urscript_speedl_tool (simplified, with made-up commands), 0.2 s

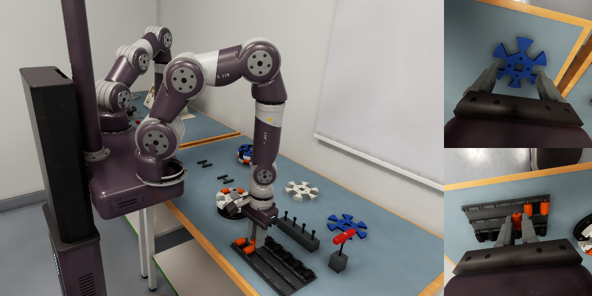R 122 599 714, 0 100 0, -61 0 79, 19. L -235 622 1284, 0 100 0, -57 0 82, 80. Base. Camera 669, 2 41 91, 100 -4 0

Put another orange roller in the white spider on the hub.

right: speedl(in_tool([-0.050, 0.195, -0.110, -0.03, -0.01, -0.77]), a=5)
right: rq_move(255)
left: speedl(in_tool([0.000, 0.000, 0.000, 0.00, 0.00, 0.00]), a=5)
left: rq_move(39)
set_base([0.000, 0.000, 0.00])
